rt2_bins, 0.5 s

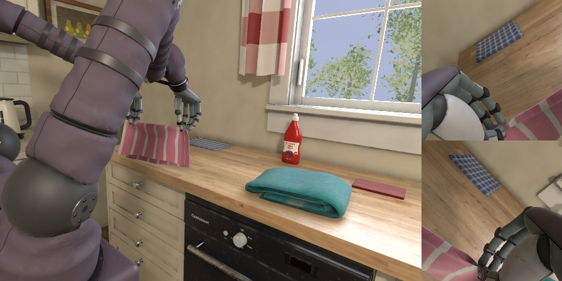R 572 83 179, 0 0 -100, 97 24 0, 0, tips 15 32 140, 21 45 141, 3 43 141, -13 43 136, -27 44 121. L 517 314 179, 0 0 -100, -97 -24 0, 0, tips 16 -33 140, 22 -46 141, 3 -41 140, -13 -43 136, -27 -44 121. Camera -65 -566 326, 76 62 -21, 64 -77 4

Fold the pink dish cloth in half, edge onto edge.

0 143 132 121 128 128 128 255 128 128 128 128 128 128 128 128 128 128 128 128 128 128 128 143 132 121 128 128 128 254 128 128 128 128 128 128 128 128 128 128 128 128 128 128 128
